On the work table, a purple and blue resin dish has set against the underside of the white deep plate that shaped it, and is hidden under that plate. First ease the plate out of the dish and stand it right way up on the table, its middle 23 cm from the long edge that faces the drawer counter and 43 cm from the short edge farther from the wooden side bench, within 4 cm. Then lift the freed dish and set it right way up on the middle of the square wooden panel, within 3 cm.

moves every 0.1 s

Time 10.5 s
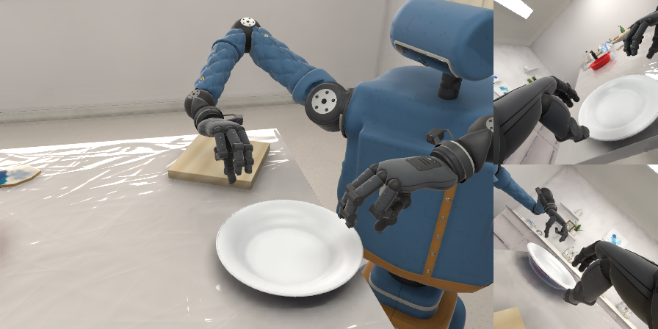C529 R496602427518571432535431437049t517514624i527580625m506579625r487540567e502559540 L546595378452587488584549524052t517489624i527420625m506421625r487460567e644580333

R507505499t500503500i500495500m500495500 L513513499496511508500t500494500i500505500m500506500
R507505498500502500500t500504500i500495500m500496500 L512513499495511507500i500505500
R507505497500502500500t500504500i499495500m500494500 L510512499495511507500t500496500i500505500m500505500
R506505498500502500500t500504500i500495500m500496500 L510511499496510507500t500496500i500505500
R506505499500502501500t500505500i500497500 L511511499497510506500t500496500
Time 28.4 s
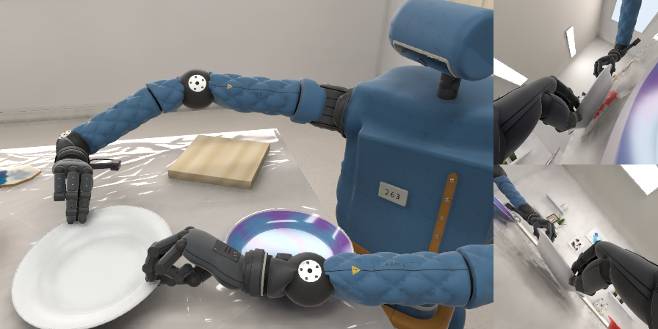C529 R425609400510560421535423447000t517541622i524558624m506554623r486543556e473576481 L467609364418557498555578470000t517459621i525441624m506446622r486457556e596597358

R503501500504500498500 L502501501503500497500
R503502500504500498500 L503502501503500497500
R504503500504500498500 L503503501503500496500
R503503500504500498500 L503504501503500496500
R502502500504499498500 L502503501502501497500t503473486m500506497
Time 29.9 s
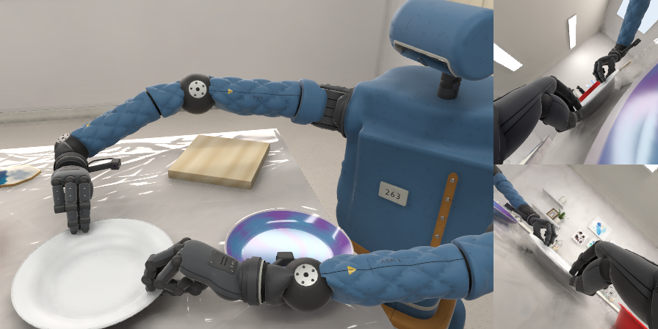C529 R425614400517567428527426438000t516541622i524557624m506557624r486543556e473578477 L467614364424564505562576479000t517459621i524442624m506442623r486457556e595593359

hold
L502501500
hold
Rt503524489i499487495m500490496 Lt502480490i499514494m500509496
Rt501509497i500496499m500496499 Lt501493498i500505499m500503499
Rt500499500i500501500m500501500 Lt500501500i500499500m500499500
Ri500501500 Lt500501500i500499500m500498500
Rt500499500i500502500m500502500 Lt500501500i500498500m500498500
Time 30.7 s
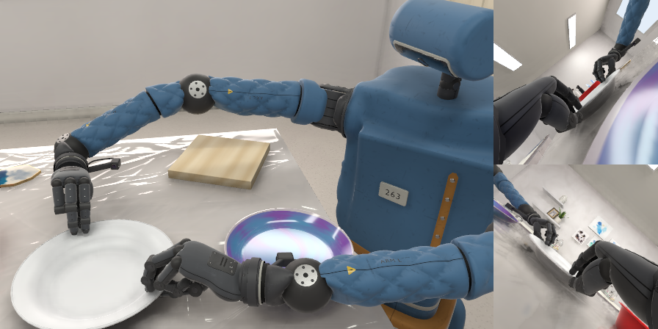C529 R425614400517568428527427437003t517538623i525559624m506558624r486543556e473578477 L467614364424565505563575479004t517461622i525440624m506441623r486457556e595593359

Rt500498499i500502499m500503500 Lt500502500i500498500m500497500
Rt500493500i501506500m500507500r500499502 Lt500508500i501495500m500494500r500501502
Rt500488500i501510500m500509500r500499505 Lt500511501i501492500m500491501r500501505
Rt500490501i501507501m500506501r500499505 Lt500510501i501491500m500494501r500501505
Ri500503501r500499506 Lt500506502i500496501m500498501r500501505
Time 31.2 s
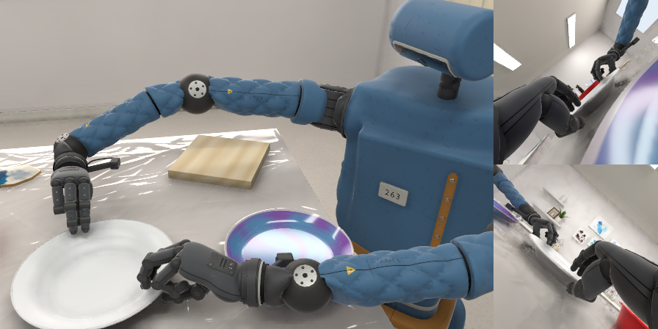C529 R425614400517568429527427437024t516527623i525568624m506568624r487541561e473578477 L467615364424565505563575479024t517471623i526430624m506432624r487458561e595592359

Rr500499505 L503498501t500503501i500501500r500501505
R502497503r500499504 L505498500i500503500r500501505
R501497505 L507498500t500501500
R501496508r500500501 L509497501
R501496510 L511496502
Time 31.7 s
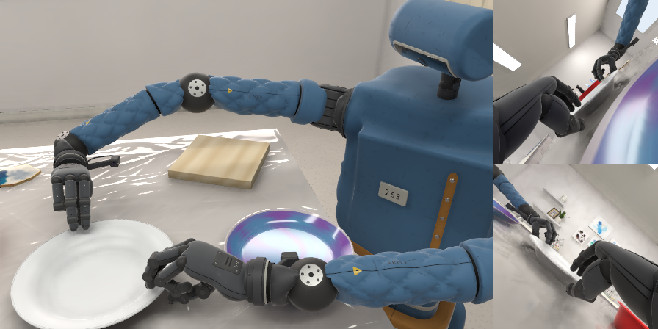C529 R424614403517568429527427437025t516526623i525568625m506568625r487540566e473577478 L470614363424565505563575479025t517474623i525432624m506433625r487459566e597592357

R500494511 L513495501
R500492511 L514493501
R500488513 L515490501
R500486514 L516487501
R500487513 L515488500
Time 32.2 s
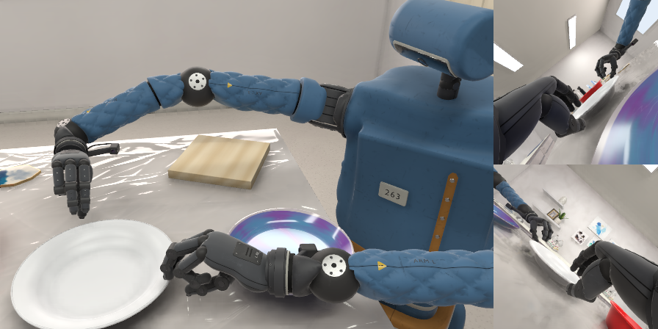C529 R423609409517568429527427437025t516526623i525568625m506568625r487540566e473575482 L477610364424565505563575479025t517474623i525433624m506433625r487459566e604591350

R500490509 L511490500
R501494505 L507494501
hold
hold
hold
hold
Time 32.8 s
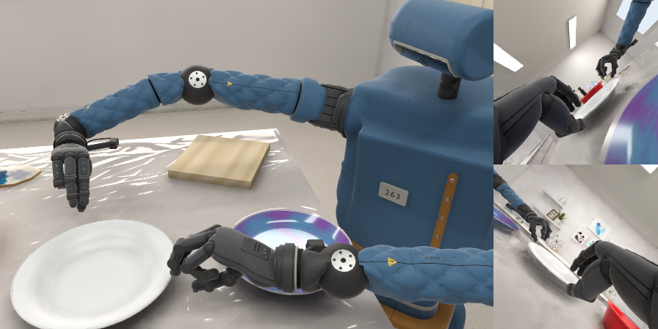C529 R422608411517568429527427437025t516526623i525568625m506568625r487540566e473575484 L479608364424565505563575479025t517474623i525433624m506433625r487459566e607590348

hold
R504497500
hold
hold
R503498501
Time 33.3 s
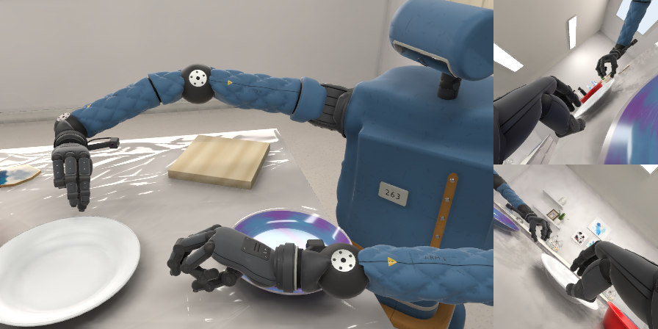C529 R423607411517568429527427437025t516526623i525568625m506568625r487540566e474574484 L479608364424565505563575479025t517474623i525433624m506433625r487459566e607590348

hold
R503497500
R503496499 L504496501500501500500
R504494498 L508494501500502499500
R505492496501501500500 L513492501500503498500
